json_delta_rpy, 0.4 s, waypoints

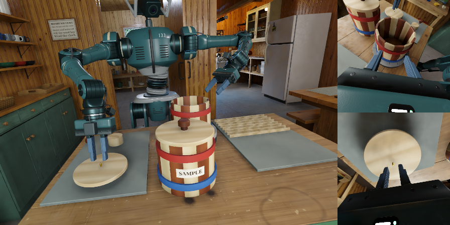R 636 -207 77, 22 -3 -97, 14 99 0, 26. L 388 245 195, 35 -74 -58, -91 -42 0, 60. Base. Camera 1155 -17 372, -95 7 -32, 10 99 -8

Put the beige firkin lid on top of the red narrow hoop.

{"right": {"position": {"x": 1.1, "y": -1.2, "z": -21.2}, "rotation": {"roll": 0.0, "pitch": 0.0, "yaw": 0.4}}, "left": {"position": {"x": 0.0, "y": -0.1, "z": 0.1}}, "base": {"forward": 0.0, "left": -0.2, "turn_left": 0.0}}
